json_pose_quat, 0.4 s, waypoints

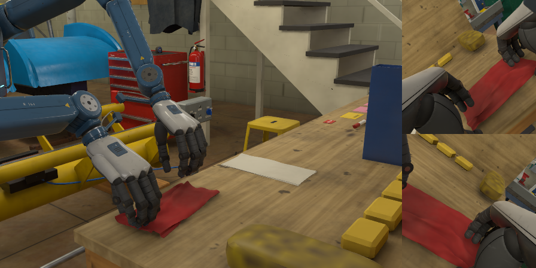R 621 -442 883, 7 2 -100, 75 -66 4, 64, tips 21 24 176, 30 109 178, 6 109 178, -18 109 173, -39 113 155. L 727 -263 922, 1 -11 -99, -61 79 -10, 50, tips 21 -31 177, 30 -102 178, 6 -102 178, -18 -103 173, -39 -106 155. Camera 681 -1382 1345, 10 96 -28, 99 -11 -1
{"right": {"position": [0.621, -0.442, 0.883], "rotation": [0.007, 0.909, 0.415, 0.036], "gripper": 0.064, "thumb": [0.021, 0.024, 0.176], "index": [0.030, 0.109, 0.178], "middle": [0.006, 0.109, 0.178], "ring": [-0.018, 0.109, 0.173], "little": [-0.039, 0.113, 0.155]}, "left": {"position": [0.727, -0.263, 0.922], "rotation": [0.012, 0.321, -0.945, 0.055], "gripper": 0.050, "thumb": [0.021, -0.031, 0.177], "index": [0.030, -0.102, 0.178], "middle": [0.006, -0.102, 0.178], "ring": [-0.018, -0.103, 0.173], "little": [-0.039, -0.106, 0.155]}}

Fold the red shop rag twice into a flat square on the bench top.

{"right": {"position": [0.618, -0.438, 0.881], "rotation": [0.011, 0.909, 0.415, 0.036], "gripper": 0.050, "thumb": [0.022, 0.036, 0.175], "index": [0.030, 0.101, 0.177], "middle": [0.006, 0.103, 0.178], "ring": [-0.018, 0.101, 0.173], "little": [-0.039, 0.104, 0.155]}, "left": {"position": [0.727, -0.263, 0.923], "index": [0.030, -0.103, 0.178], "middle": [0.005, -0.102, 0.178], "ring": [-0.018, -0.102, 0.173], "little": [-0.039, -0.105, 0.155]}}
